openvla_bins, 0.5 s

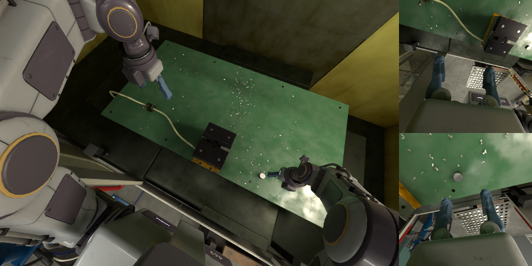R 328 189 551, 0 37 93, 89 42 -16, 54. L -126 -124 372, 0 36 93, 89 42 -16, 72. Base. Camera 718, 0 -36 -93

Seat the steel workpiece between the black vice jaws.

121 130 160 128 128 128 191 128 128 128 128 128 128 255 128 128 128
